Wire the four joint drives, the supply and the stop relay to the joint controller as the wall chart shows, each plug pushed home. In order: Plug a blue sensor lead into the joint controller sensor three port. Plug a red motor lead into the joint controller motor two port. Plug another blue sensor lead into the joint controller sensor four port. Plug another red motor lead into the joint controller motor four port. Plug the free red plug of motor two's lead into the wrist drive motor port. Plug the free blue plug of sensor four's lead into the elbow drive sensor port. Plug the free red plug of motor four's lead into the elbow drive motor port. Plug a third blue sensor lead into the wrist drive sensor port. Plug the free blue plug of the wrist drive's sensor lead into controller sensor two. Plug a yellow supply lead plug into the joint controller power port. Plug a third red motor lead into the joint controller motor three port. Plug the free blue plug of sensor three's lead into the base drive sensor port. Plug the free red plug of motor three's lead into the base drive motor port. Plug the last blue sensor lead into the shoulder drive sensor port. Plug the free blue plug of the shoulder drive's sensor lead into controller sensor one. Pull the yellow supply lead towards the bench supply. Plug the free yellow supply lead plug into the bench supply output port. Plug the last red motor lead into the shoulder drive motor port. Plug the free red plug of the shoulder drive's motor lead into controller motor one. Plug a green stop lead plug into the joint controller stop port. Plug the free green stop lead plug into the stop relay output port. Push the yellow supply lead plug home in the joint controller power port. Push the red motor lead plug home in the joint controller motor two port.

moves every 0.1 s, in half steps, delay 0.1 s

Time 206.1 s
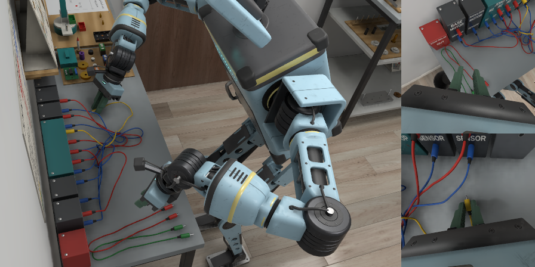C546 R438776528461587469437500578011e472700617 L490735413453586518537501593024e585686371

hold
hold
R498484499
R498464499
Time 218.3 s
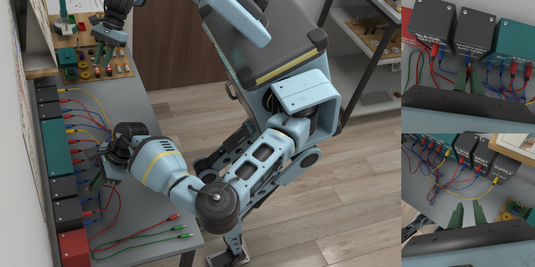C546 R442735540477586455411500546022e487685636 L453757434452586482464500593011e534708391

L483498488499500502500
L484498492
L487500495499500502500
L489500496
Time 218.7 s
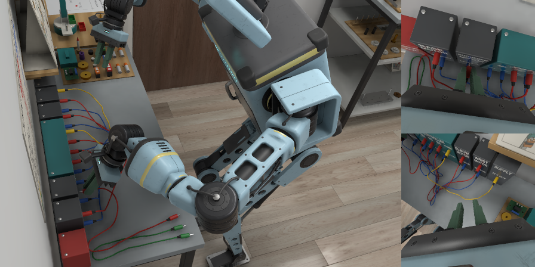C546 R442735540477586455411500546022e487685636 L449757431451585482464500593011e534708391

L487500495
L485500495
L484500492
L480498491499500504500
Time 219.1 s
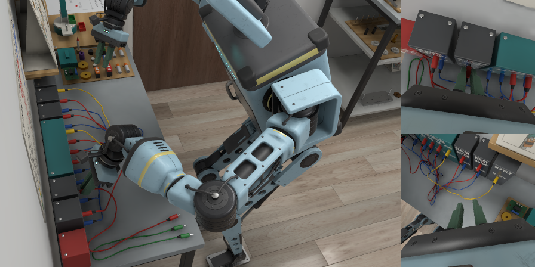C546 R442734541476586455411500546022e487685636 L448757431452586482464500593011e533708392

L478498490
L482498491
hold
hold
